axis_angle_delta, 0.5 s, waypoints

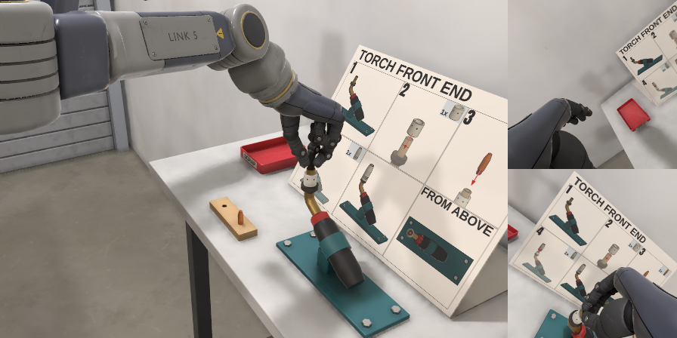R 587 -329 171, 8 -1 -100, 100 -1 8, 0, tips 16 40 124, 23 52 125, 6 56 125, -10 43 56, -22 42 50. L 520 31 360, 0 0 -100, -100 0 0, 96, tips 15 12 123, 21 -106 124, 4 -106 125, -13 -107 122, -28 -104 102. Base. Camera 206 -890 524, 40 78 -48, 89 -45 0

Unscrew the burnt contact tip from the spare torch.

right position: 0.1 -0.2 0.1; rotation: 0.01 0.01 1.00 20.9; thumb: -0.3 1.3 -0.5; index: -0.1 -0.4 -0.1; middle: 0.0 -0.5 -0.3; ring: 0.0 0.0 0.0; little: 0.1 -0.1 0.1
left position: 0.0 0.0 0.0
